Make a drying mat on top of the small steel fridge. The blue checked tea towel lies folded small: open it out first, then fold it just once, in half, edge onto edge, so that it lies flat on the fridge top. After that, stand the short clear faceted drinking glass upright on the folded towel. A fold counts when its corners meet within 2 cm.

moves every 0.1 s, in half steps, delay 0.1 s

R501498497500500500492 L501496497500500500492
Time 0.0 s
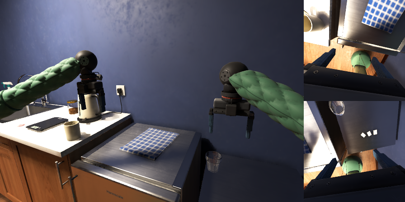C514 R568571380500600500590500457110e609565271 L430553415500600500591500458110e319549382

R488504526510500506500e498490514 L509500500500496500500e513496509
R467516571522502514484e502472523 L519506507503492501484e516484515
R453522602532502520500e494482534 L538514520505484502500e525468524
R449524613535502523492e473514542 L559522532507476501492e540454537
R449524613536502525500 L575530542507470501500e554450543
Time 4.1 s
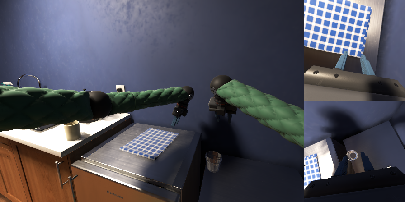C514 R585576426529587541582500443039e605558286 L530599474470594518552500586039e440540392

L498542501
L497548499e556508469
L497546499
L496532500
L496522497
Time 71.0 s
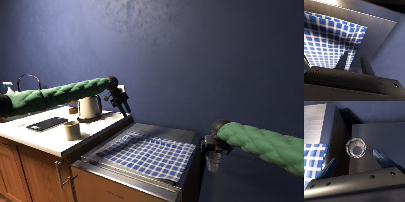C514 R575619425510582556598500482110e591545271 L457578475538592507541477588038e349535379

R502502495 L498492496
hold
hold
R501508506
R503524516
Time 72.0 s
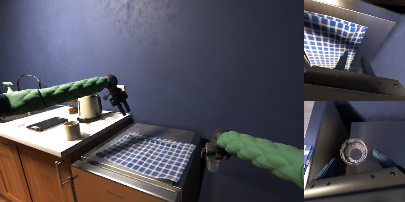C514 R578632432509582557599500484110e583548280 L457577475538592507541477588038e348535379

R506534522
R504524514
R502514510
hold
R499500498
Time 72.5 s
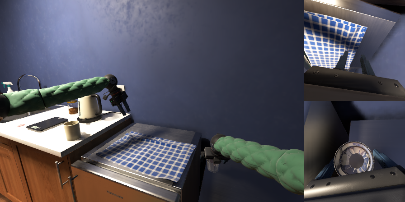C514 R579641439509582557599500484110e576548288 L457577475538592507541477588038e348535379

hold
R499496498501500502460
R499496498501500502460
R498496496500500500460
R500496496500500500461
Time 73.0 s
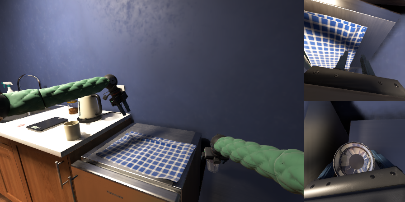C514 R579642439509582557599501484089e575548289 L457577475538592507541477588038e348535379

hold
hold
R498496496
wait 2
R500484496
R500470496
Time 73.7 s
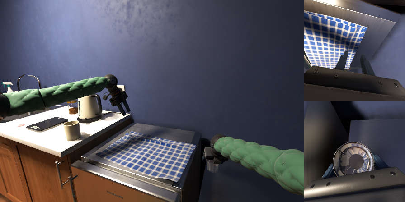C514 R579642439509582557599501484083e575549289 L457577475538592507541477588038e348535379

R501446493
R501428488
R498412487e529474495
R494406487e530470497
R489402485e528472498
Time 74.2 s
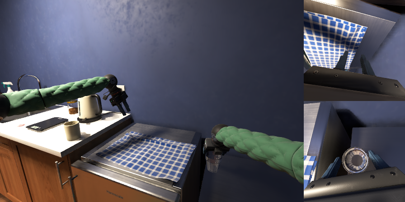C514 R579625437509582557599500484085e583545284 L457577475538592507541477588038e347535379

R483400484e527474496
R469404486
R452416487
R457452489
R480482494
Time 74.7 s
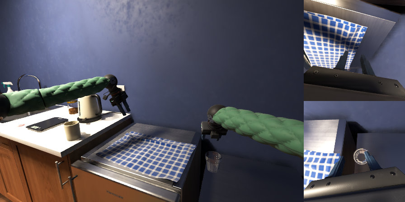C514 R571602434509582557599500484061e591539279 L457577475538592507541477588038e348535379

hold
hold
R506504493500500500503
R509514487500500500523 L500496496
R517528481
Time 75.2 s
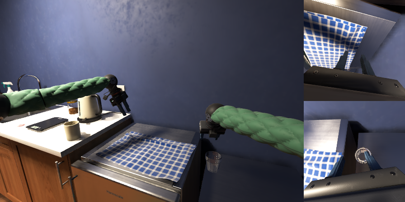C514 R570603433509582557599500484062e591539279 L457577475538592507541477588038e348535379

R522540476500500500532
R526550475
R525556473500500500506 L501496497
R521556479
R515552484
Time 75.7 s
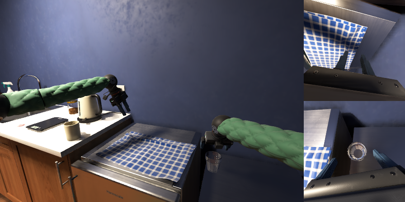C514 R576616428509582556599500484110e591543274 L457577475538592507541477588038e348535379

R505540491
R500526496e483506521
R497508499
R501500497
hold
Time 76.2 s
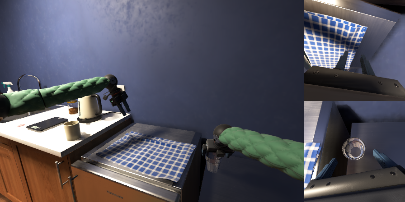C514 R577624427509582557599500484110e589545273 L457577475538592507541477588038e348535379

hold
R502506504
R503518512
R504534522
R507546528
R503548530
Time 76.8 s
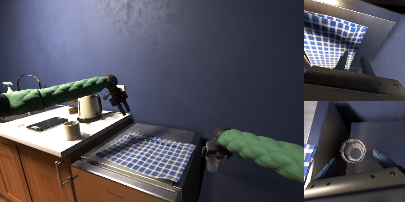C514 R578629431509582556599500484110e586546277 L457577475538592507541477588038e348535379

R505544529
R505536524
R504528518
R502518510
R501510506
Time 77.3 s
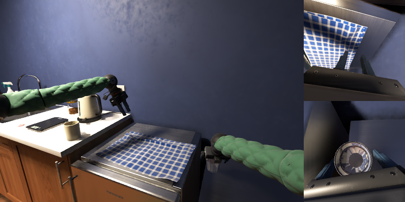C514 R579640438509582556599500484110e577548286 L457577475538592507541477588038e348535379

hold
hold
hold
R499498498500500500460
R499498498500500500460
R499496498500500500460
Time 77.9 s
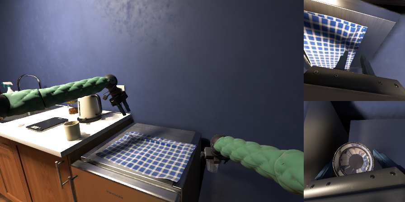C514 R579642439509582557599500484110e575549288 L457577475538592507541477588038e348535379

R500496496500500500460
R500496496500500500460
hold
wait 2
R498490496
R500482496
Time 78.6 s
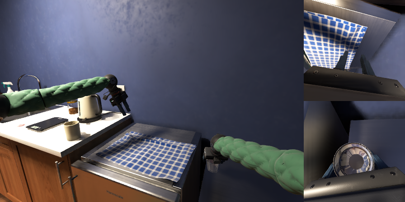C514 R579642439509582556599500484082e575549288 L457577475538592507541477588038e348535379

R500470496
R502460495e504484514
R502454495e508482512
R502458495
R498468496
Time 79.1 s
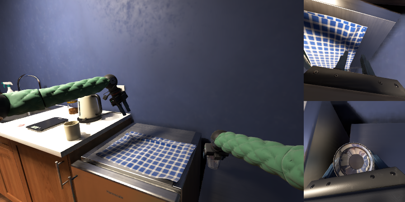C514 R579635438509582556599500484082e579546286 L457577475538592507541477588038e348535379

R500476496
hold
hold
hold
hold
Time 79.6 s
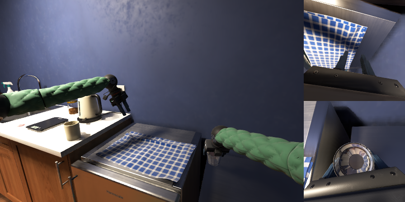C514 R579630438509582556599500484082e581545285 L457577475538592507541477588038e348535379

R499480494
R497464493
R493438490
R490420489
R491406486e526472499
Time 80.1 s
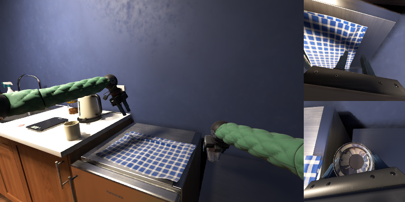C514 R578622437509582556599500484082e584544283 L457577475538592507541477588038e348535379

R487402486e525470501
R473414486e515478504
R452426487e502490510
R426450489e488502517
R408466488e477510522
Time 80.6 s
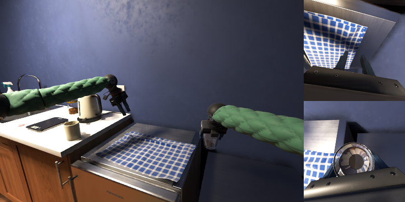C514 R570601434509582556599500484082e592538279 L457577475538592507541477588038e347535379

R395476488e470516525
R393478489e466520527
R394484491500498500500e462520531
R394488491500496500500e458520533
R391496490500496500500e456522532
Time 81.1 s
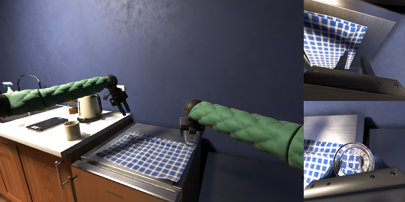C514 R543596432509582556599500485082e587542282 L457577475538592507541477588038e348535379

R392500492501496502500e452524534
R392504492500494500500e450522535
R392504492500494500500e446522537
R404510493500496500500e449520533
R420514494502496499500
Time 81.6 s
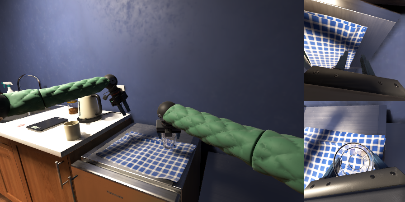C514 R515598430506582557599500489082e576548288 L457577475538592507541477588038e348535379

R442522494
R463530493501498502500
R482526495
R494516496
R496504497
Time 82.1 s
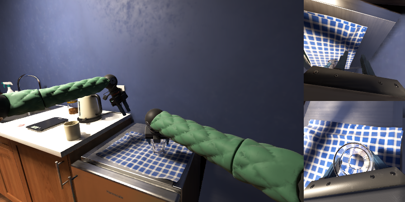C514 R503605429505582557600500491082e568553290 L457577475538592507541477588038e348535379

R498498496
hold
hold
R501498497
R501502497
R501504497
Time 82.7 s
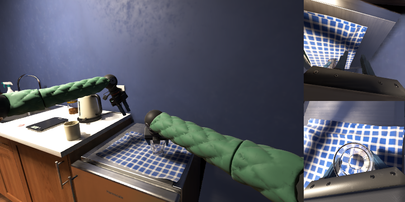C514 R503606429505582557600500491082e568554290 L457577475538592507541477588038e348535379

R501504497
R501504497
R500506496
R500506496
R501506497
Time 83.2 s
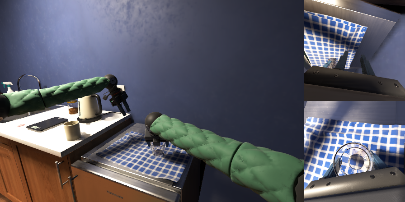C514 R503608429505582557600500491082e567554290 L457577475538592507541477588038e348535379

R501496497
hold
R501496497
hold
hold
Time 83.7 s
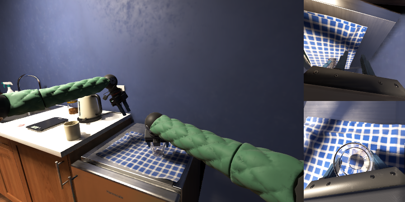C514 R503609429505582557600500491082e567555290 L457577475538592507541477588038e348535379

hold
R500496496500500500528
R501496497
hold
hold
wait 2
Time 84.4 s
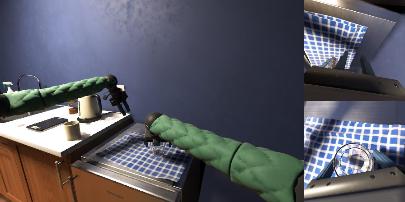C514 R503608429505582557600500491110e567555290 L457577475538592507541477588038e348535379

hold
R499492494
R498484487
R499470479
R499458470
R497448461
R497442457
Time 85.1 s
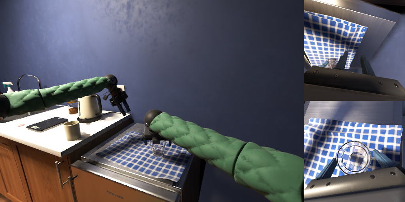C514 R502603426505582557600500491110e569554288 L457577475538592507541477588038e348535379

R497438457e522484496 L498494492
R500436458 L496490486
R505426454 L489480472
R509420449 L480468454
R510412447 L473458440
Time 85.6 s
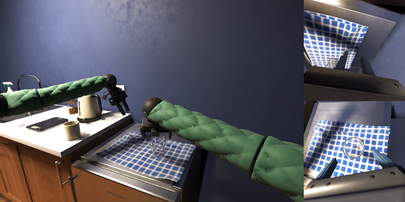C514 R502588415505582557600500491110e577551283 L456575472538592507541477588038e345535378

R513414447e532472493 L472454436
R512426456 L475462443
R510448471 L483472459
R506474484 L492486477
R504488494 L498494490
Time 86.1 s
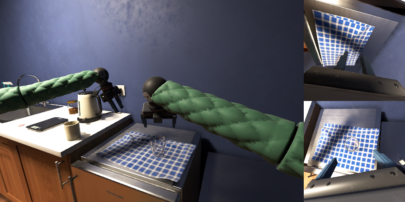C514 R505569403505582557600501491110e585546279 L449566458538592507541476588038e333533373

hold
R501496497
hold
hold
hold
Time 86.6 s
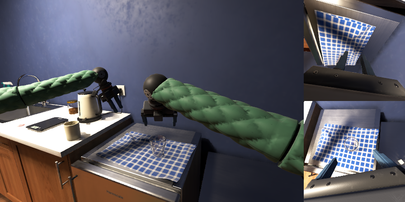C514 R505567403505582557600500491110e586545279 L449566458538592507541477588038e332533373

R502498495 L502494495
hold
hold
hold
hold
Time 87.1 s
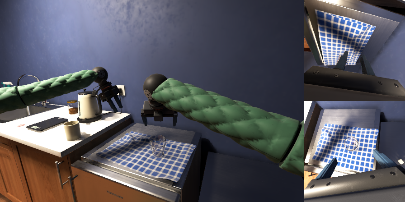C514 R505567403505582557600500491110e586545279 L449566457538592507541477588038e332533373

hold
hold
hold
hold
hold
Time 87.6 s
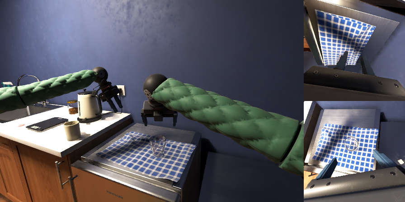C514 R505567403505582557600500491110e586545279 L449566457538592507541477588038e332533373

done
